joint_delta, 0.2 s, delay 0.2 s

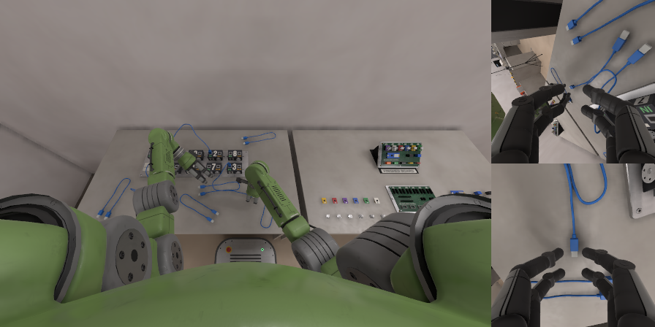R joints -28 -37 75 47 32 -102 77, 373 -43 44, 0 0 -100, 95 -31 0, 27, tips 19 -22 146, 18 22 146, -18 21 146, -18 -21 147. L joints 19 1 61 20 109 -165 -78, 426 184 145, -38 -65 -66, 61 35 -71, 27, tips 18 22 146, 18 -21 146, -18 -22 147, -18 21 147. Torso joints 819. Base. Head 0 60. Camera 99 1 848, 49 0 -87, 0 -100 0

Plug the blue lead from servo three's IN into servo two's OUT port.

R501518481487486512495499t500500500i500500500m500500500r500500500 L500500499500500500500499t500500501i500500500m500500500r500500500 B500500500 E499500
